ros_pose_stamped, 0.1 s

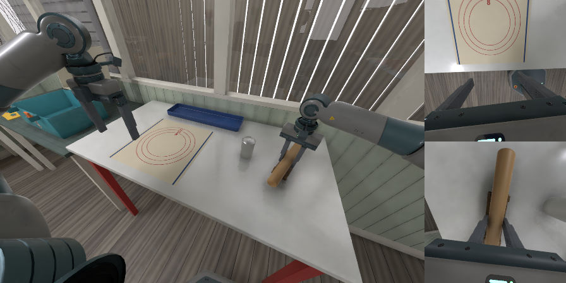R 640 -156 874, 0 1 -100, 42 91 0, 41. L 406 446 1061, 0 0 -100, 0 -100 0, 128. Base. Head 18 39. Camera 137 28 1338, 73 24 -64, 31 -95 0
right_pose: {position: {x: 0.6402, y: -0.1559, z: 0.8743}, orientation: {x: -0.215, y: -0.977, z: -0.003, w: 0.001}}
right_gripper: {position: 0.0413}
left_pose: {position: {x: 0.4060, y: 0.4457, z: 1.0610}, orientation: {x: 1.000, y: 0.000, z: -0.001, w: 0.001}}
left_gripper: {position: 0.1280}
base: {forward: 0.0000, left: 0.0000, turn_left: 0.000}
head: {pan: 0.313, tilt: 0.689}

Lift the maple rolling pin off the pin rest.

right_pose: {position: {x: 0.6418, y: -0.1569, z: 0.9035}, orientation: {x: -0.215, y: -0.977, z: -0.002, w: 0.000}}
right_gripper: {position: 0.0315}
left_pose: {position: {x: 0.4056, y: 0.4458, z: 1.0612}, orientation: {x: 1.000, y: 0.000, z: 0.000, w: 0.000}}
